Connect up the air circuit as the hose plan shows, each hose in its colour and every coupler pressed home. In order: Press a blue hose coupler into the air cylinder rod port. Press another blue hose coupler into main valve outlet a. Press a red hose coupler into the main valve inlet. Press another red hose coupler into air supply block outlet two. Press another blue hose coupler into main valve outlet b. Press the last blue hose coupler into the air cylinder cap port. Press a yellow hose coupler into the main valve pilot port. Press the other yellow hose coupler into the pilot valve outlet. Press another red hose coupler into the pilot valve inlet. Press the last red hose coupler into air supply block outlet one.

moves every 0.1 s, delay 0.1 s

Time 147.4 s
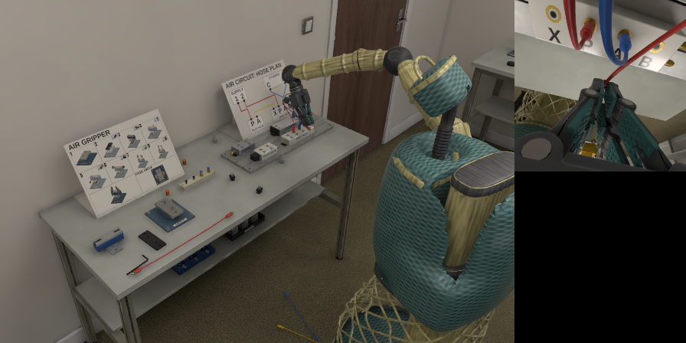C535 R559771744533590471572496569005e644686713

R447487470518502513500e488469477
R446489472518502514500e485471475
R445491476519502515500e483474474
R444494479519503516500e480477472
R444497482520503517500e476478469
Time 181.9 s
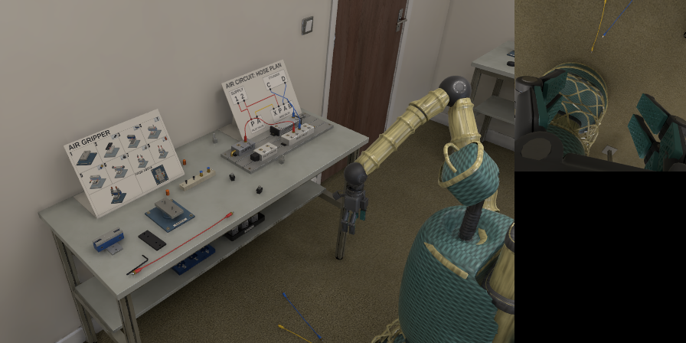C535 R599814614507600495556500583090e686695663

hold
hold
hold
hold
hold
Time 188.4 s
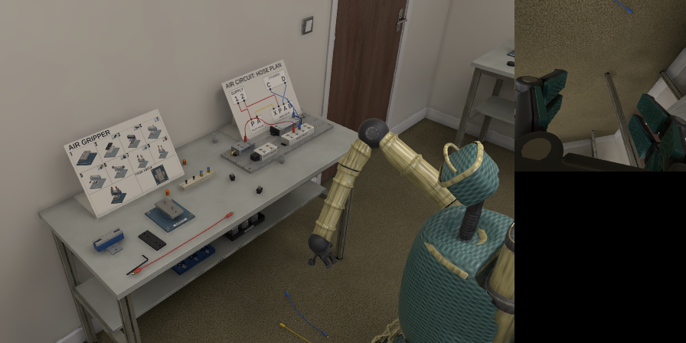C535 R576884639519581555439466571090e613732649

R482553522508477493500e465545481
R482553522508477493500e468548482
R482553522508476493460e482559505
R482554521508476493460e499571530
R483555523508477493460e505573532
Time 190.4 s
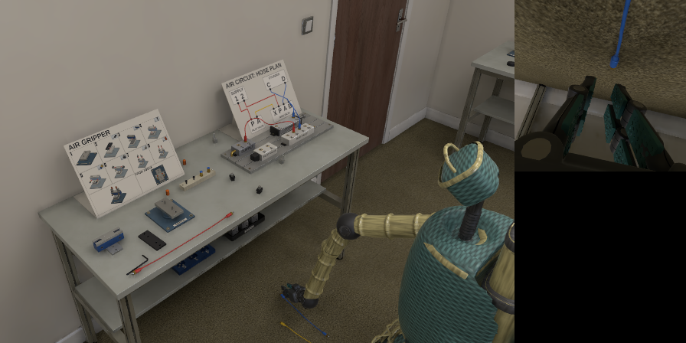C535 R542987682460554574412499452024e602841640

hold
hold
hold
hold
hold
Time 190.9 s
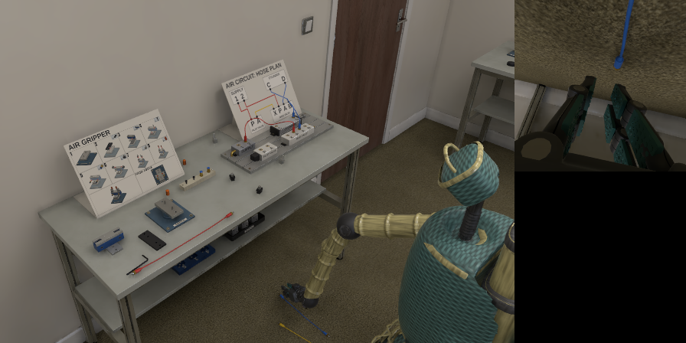C535 R543987682459554573412499452024e602841640

hold
hold
hold
hold
hold
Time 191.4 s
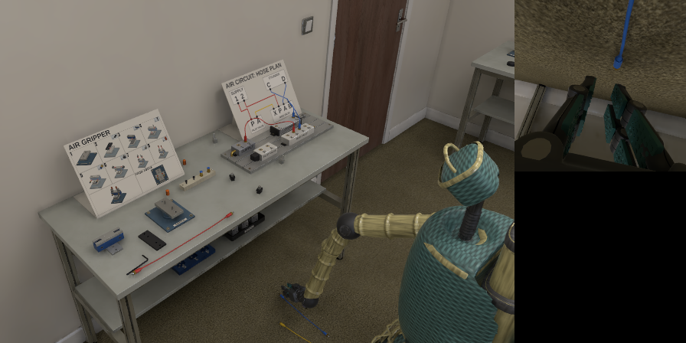C535 R543987682459554573412499452024e602841640

hold
hold
hold
hold
hold
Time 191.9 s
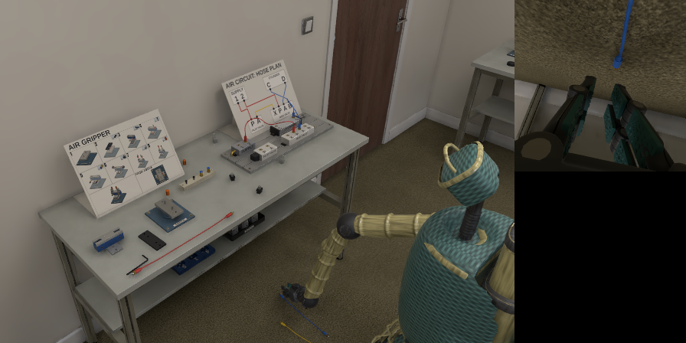C535 R543987682459554574412499452024e602841640

hold
hold
hold
hold
hold
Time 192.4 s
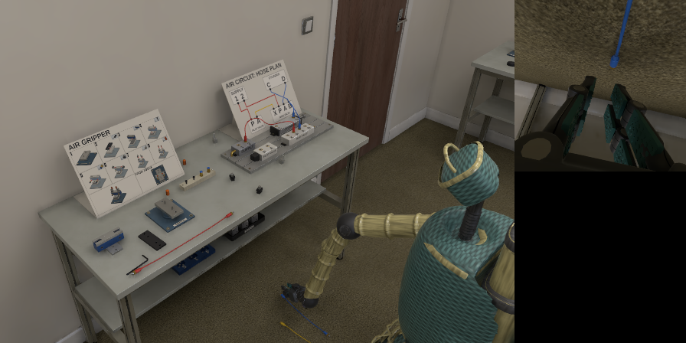C535 R543987682459554573412499452024e602841640

hold
hold
hold
hold
hold
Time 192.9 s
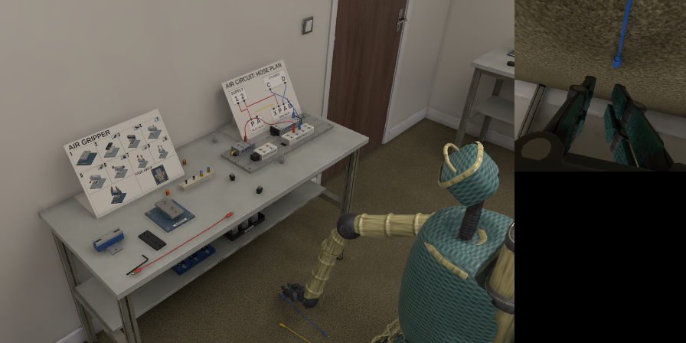C535 R543987682459554574412499452024e602841640

hold
hold
hold
hold
hold
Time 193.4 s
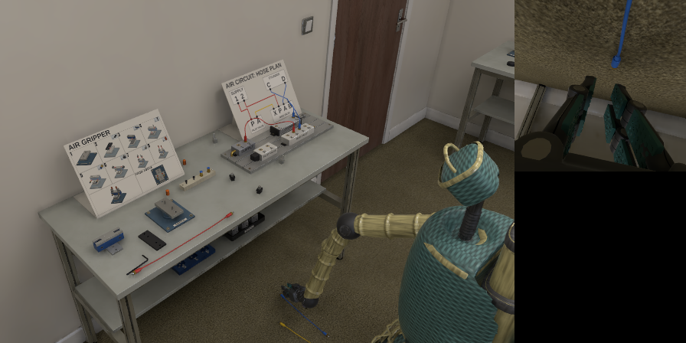C535 R543987682459554573412499452024e602841640

hold
hold
hold
hold
hold
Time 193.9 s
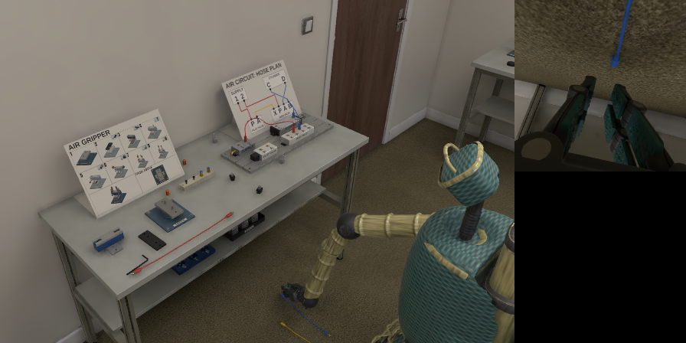C535 R543987682459554573412499452024e602841640

hold
hold
hold
hold
hold
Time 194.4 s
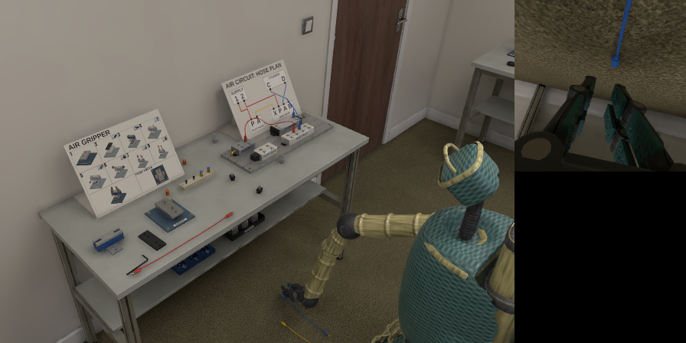C535 R543987682459554573412499452024e602841640

hold
hold
hold
hold
hold
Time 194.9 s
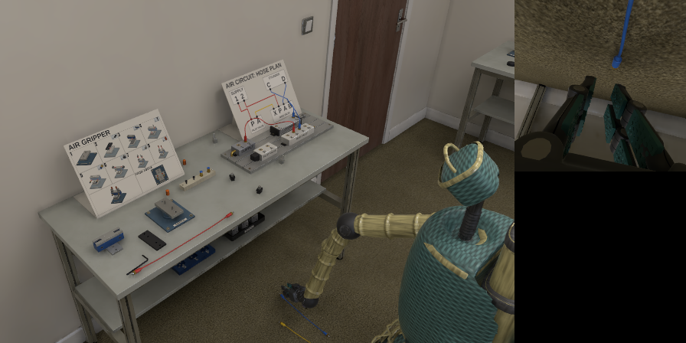C535 R543987682459554573412499452024e602841640

hold
hold
hold
hold
hold
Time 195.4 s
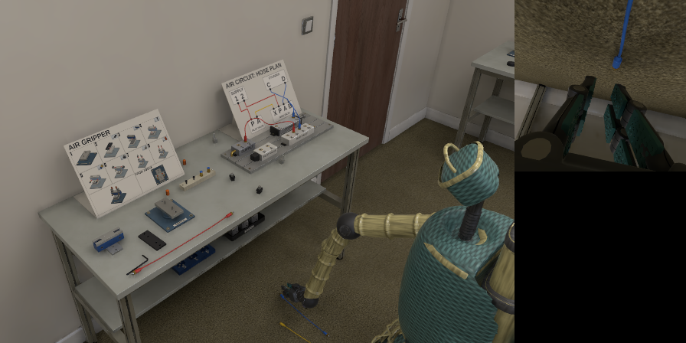C535 R543987682459554573412499452024e602841640

hold
hold
hold
hold
hold
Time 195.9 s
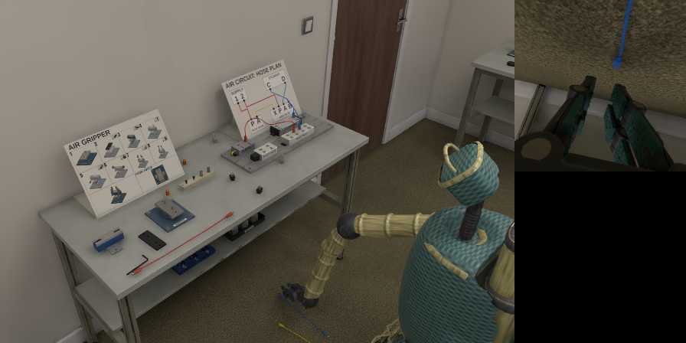C535 R543987682459554573412499452024e602841640

hold
hold
hold
hold
hold
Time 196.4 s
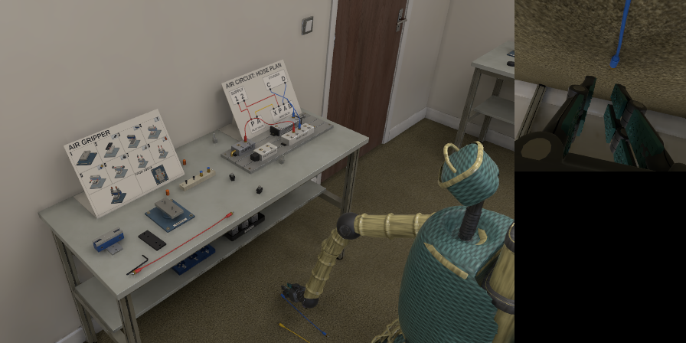C535 R543987682459554573412499452024e602841640

hold
hold
hold
hold
hold
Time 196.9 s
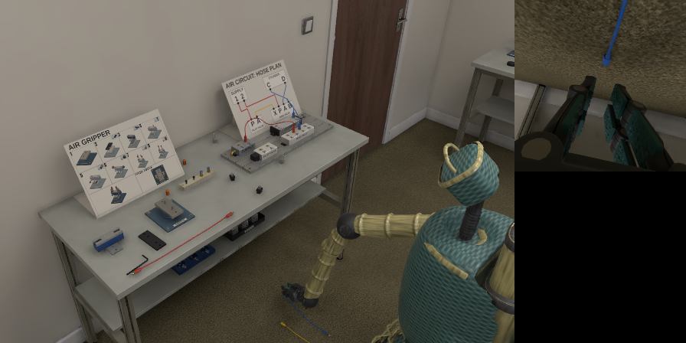C535 R543987682459554573412499452024e602841640

hold
hold
hold
hold
hold
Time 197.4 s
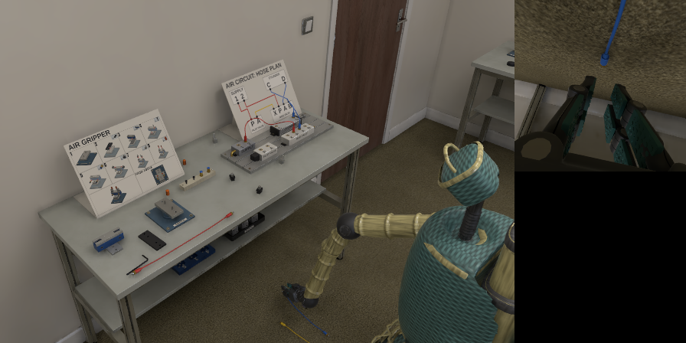C535 R543987682459554573412499452024e602841640

hold
hold
hold
R498501499500497500500
R495502497500494500500
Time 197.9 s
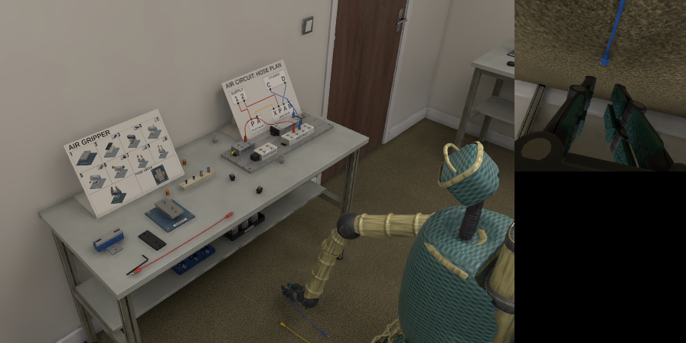C535 R542987682459554573412499452024e602841640

R494506496500492500500
R494508496500492500500
R497506497
hold
hold
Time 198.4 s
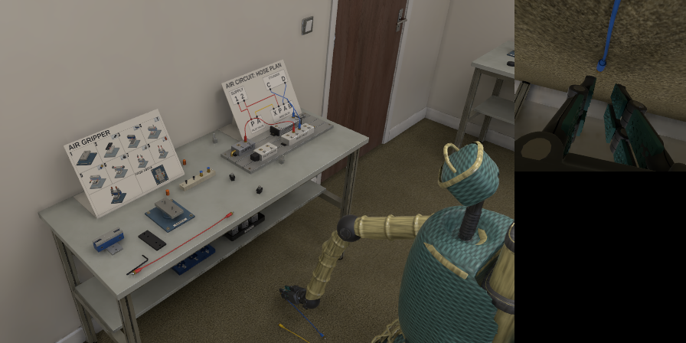C535 R540989680452554568418499443024e602843639

hold
hold
hold
hold
hold
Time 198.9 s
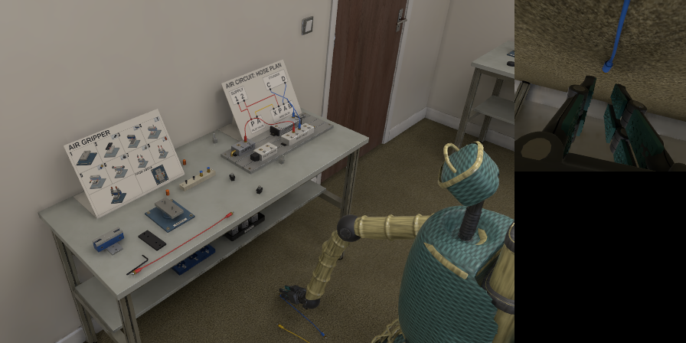C535 R540989681451554568418499443024e602843639

hold
hold
hold
hold
hold
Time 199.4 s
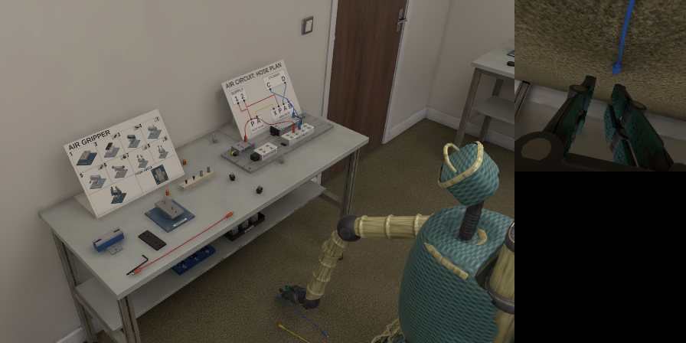C535 R540989681451554568418499443024e602843639

hold
hold
hold
hold
hold
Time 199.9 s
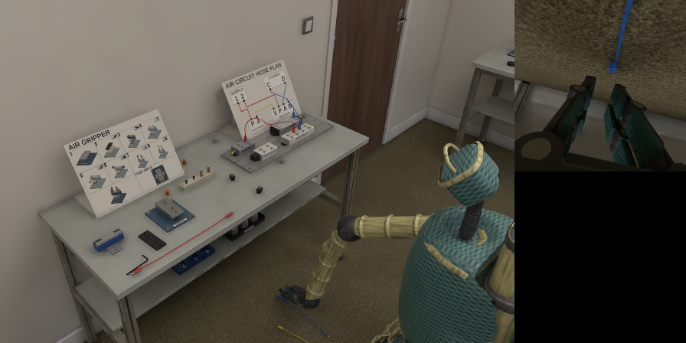C535 R540989681451554568418499443024e602843639

hold
hold
hold
hold
hold
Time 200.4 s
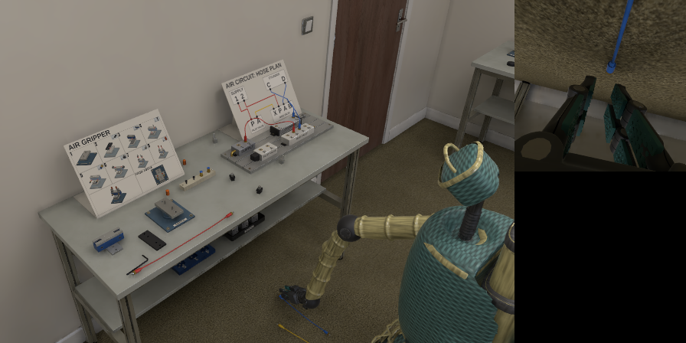C535 R540989681451554568418499443024e602843639

hold
hold
hold
hold
hold
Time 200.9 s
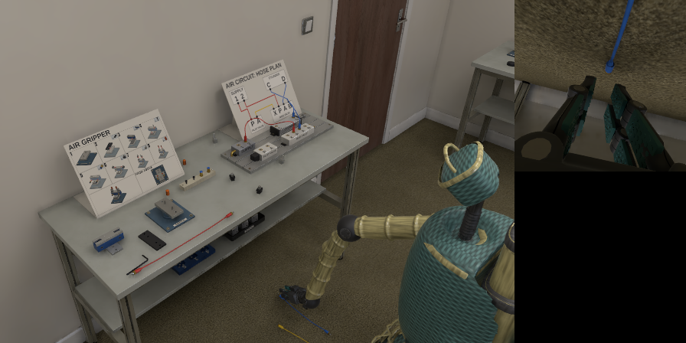C535 R540989681451554568418499443024e602843639

hold
hold
hold
hold
hold
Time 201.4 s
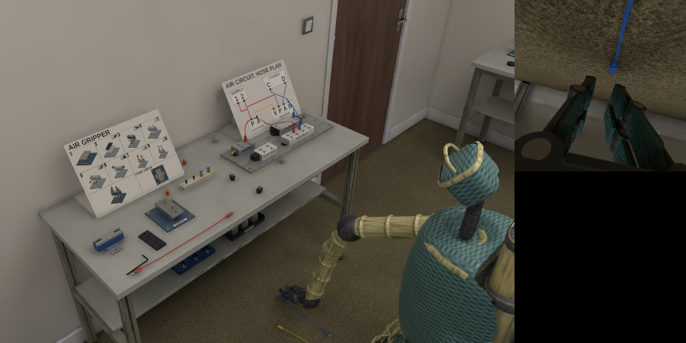C535 R540989681451554568418499443024e602843639

hold
hold
hold
hold
hold
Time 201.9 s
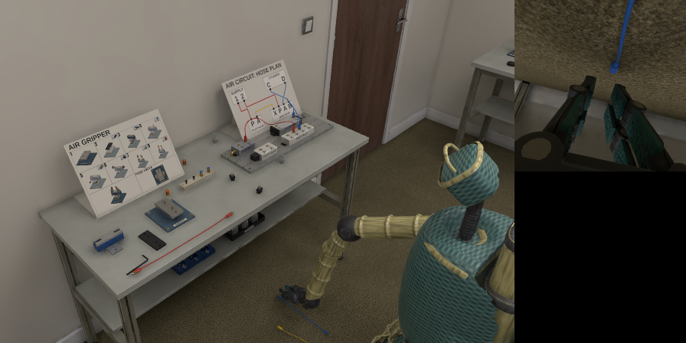C535 R540989681451554568418499443024e602843639

hold
hold
hold
hold
hold
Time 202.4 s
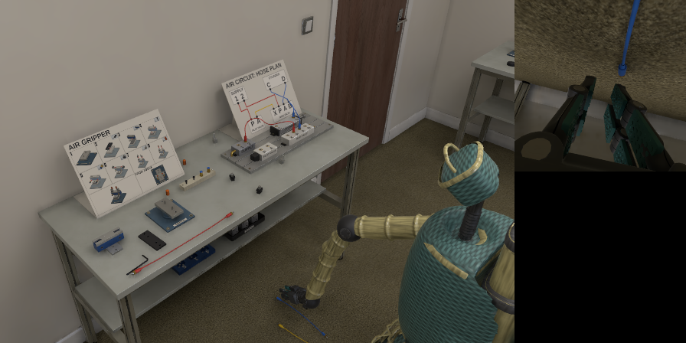C535 R540989681451554568418499443024e602843639

R499499499500499500500
R498497497500495500500
R497496495500492500500
R498498495500492500500
R498501496500494501500
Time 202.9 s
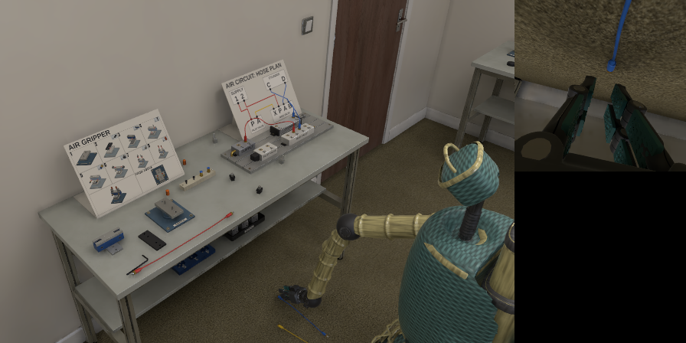C535 R539988679446554564423499436024e602842639

R499501498500496500500
hold
hold
hold
hold
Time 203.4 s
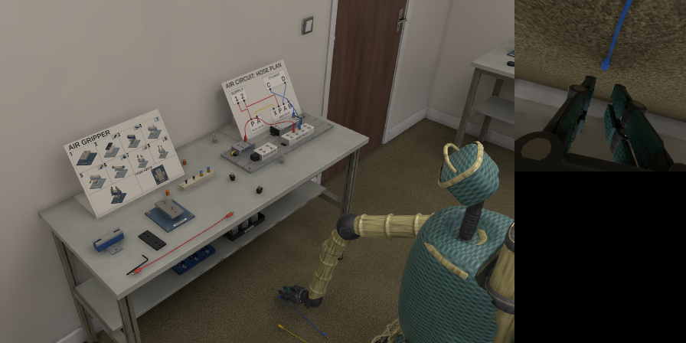C535 R539989678443554562426499433024e602841639

hold
hold
hold
hold
hold
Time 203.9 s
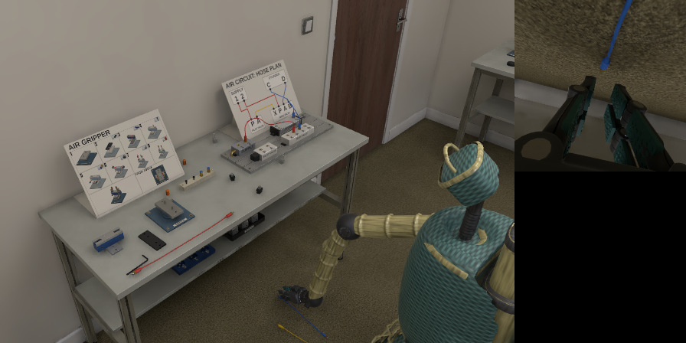C535 R539989678443554562426499433024e602841639

hold
hold
hold
hold
hold
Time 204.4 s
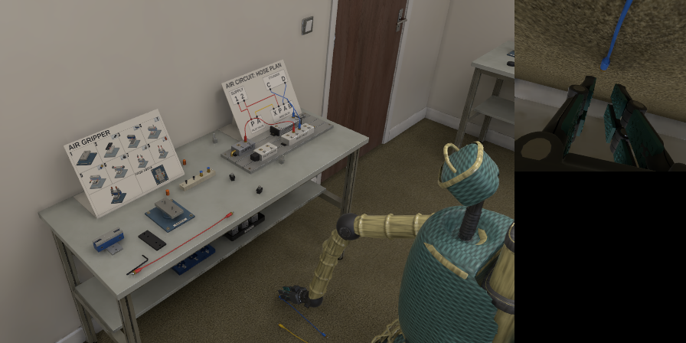C535 R539989678443554562426499433024e602841639

hold
hold
hold
hold
hold
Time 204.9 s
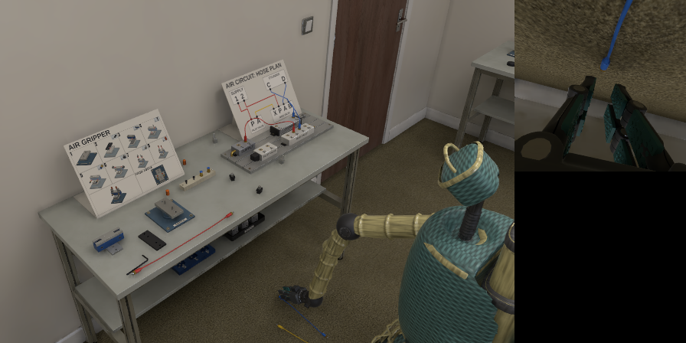C535 R539989678443554562426499433024e602841639

hold
hold
hold
hold
hold
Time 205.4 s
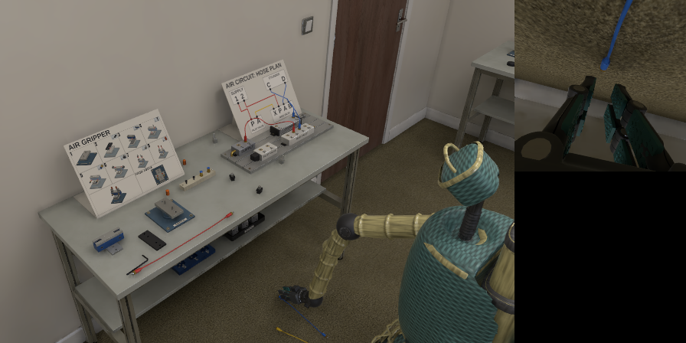C535 R539989678443554562426499433024e602841639

hold
hold
hold
hold
hold
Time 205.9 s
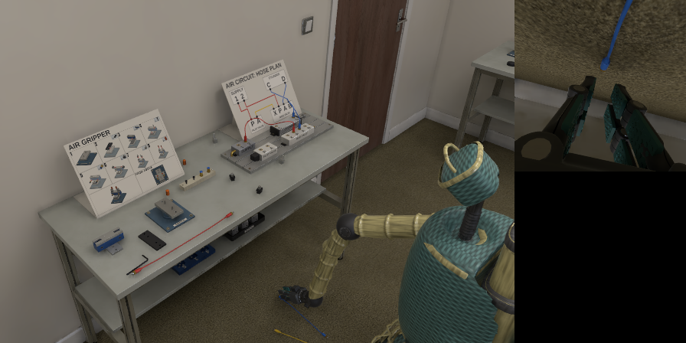C535 R539989678443554562426499433024e602841639

hold
hold
hold
hold
R500505501
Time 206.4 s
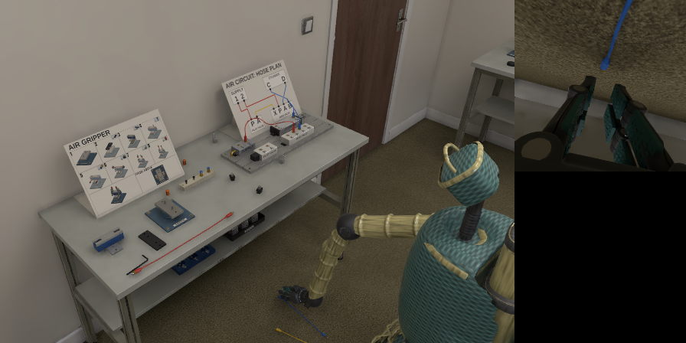C535 R539989678443554562426499433024e602841639

R500510502501499500500
R501515502
R500516502500499500500
R500514501
R500510501500499500486
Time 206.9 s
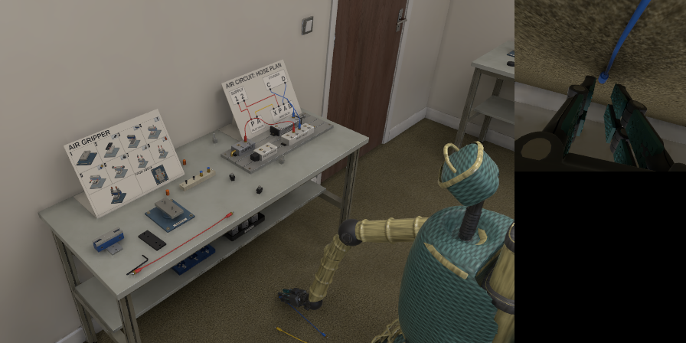C535 R539995679443554561427500432024e604848638

R500506500
Re504504502
R497500503
R495500507
R494500507
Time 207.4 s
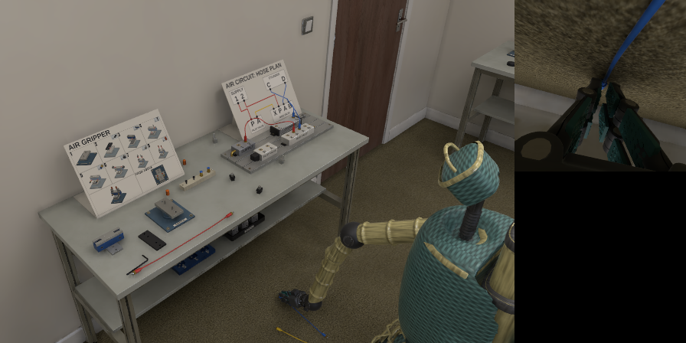C535 R538998680442554561427500431010e607852637

R495500506
hold
R500501500
hold
R501500499500500501495
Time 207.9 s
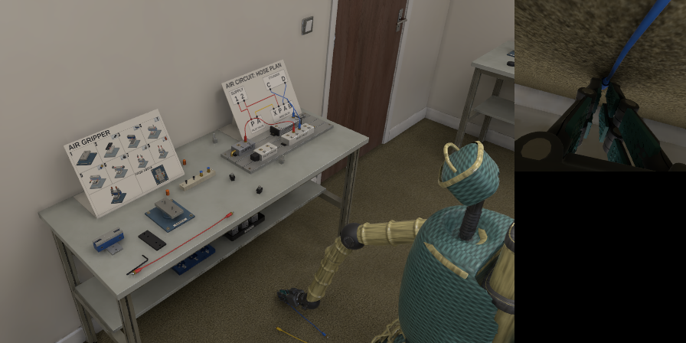C535 R536998682442554561427500431010e607853637

R500499500500500501490
hold
R499502502
hold
hold
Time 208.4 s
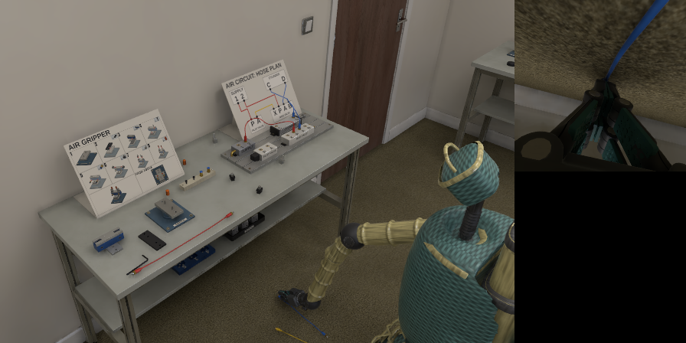C535 R537998682442554561427499431000e607853637

hold
hold
hold
hold
hold
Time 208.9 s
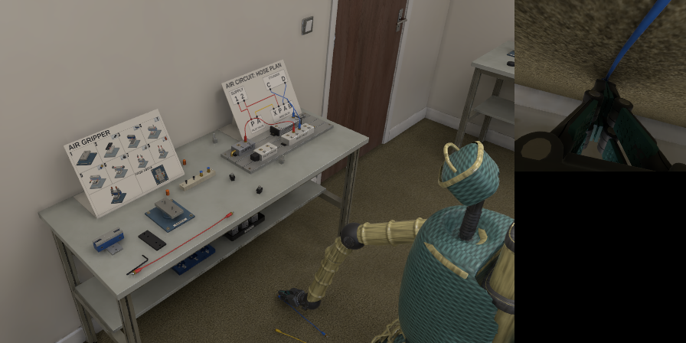C535 R537998682442554561427499431000e607853637

hold
hold
hold
hold
hold
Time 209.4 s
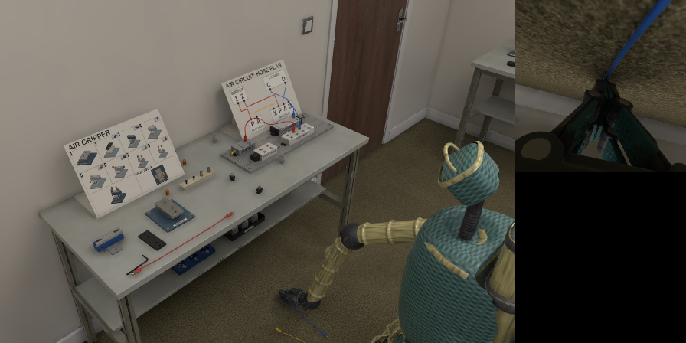C535 R537998682442554561427499431000e607853637

hold
hold
hold
hold
hold
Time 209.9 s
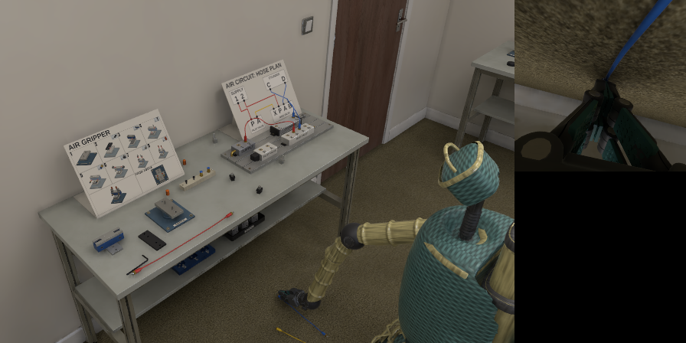C535 R537998682442554561427499431000e607853637

hold
hold
hold
hold
hold
